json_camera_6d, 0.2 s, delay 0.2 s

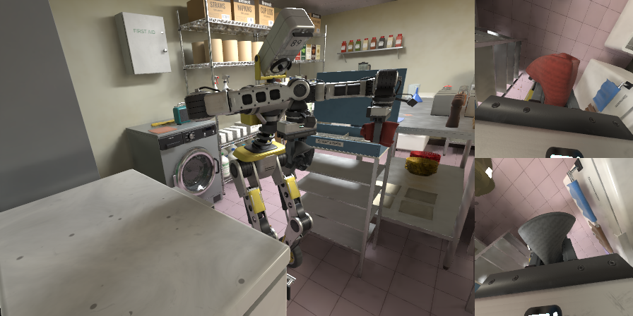R 183 1 737, 6 93 35, -92 19 -34, 25. L 520 -74 876, 6 94 35, -63 30 -72, 25. Base. Camera 1266, -6 -94 -34
{"right": {"position": [0.183, 0.001, 0.737], "rotation": [0.389, 0.300, -0.871, -0.919, 0.191, -0.344], "gripper": 0.025}, "left": {"position": [0.520, -0.074, 0.876], "rotation": [0.775, 0.174, -0.608, -0.630, 0.304, -0.715], "gripper": 0.025}, "base": [0.000, 0.000, 0.000]}

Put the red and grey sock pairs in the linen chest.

{"right": {"position": [0.183, 0.001, 0.737], "rotation": [0.390, 0.299, -0.871, -0.919, 0.191, -0.346], "gripper": 0.024}, "left": {"position": [0.520, -0.074, 0.876], "rotation": [0.775, 0.174, -0.607, -0.629, 0.304, -0.716], "gripper": 0.024}, "base": [0.000, 0.000, 0.041]}
